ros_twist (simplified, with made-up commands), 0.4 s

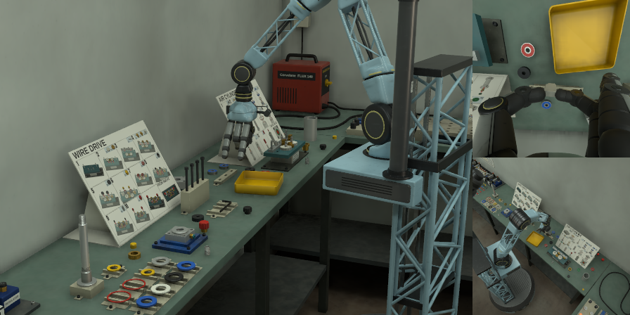R 585 72 118, 1 0 -100, -23 97 0, 16, tips 0 -22 157, 30 103 173, 0 17 159, -30 100 175. Base. Camera -812 2098 809, 55 -78 -28, -82 -57 -1

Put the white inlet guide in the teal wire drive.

twist: {linear: {x: -0.130, y: -0.217, z: 0.008}, angular: {x: 0.00, y: 0.00, z: 0.00}}
gripper: {position: 0.001}
thumb: {thumb_x: 0.000, thumb_y: 0.000, thumb_z: 0.000}
index: {index_x: 0.000, index_y: 0.000, index_z: 0.000}
middle: {middle_x: 0.000, middle_y: 0.000, middle_z: 0.000}
ring: {ring_x: 0.000, ring_y: 0.000, ring_z: 0.000}
cmd_vel: {linear: {x: 0.000, y: 0.000}, angular: {z: 0.000}}
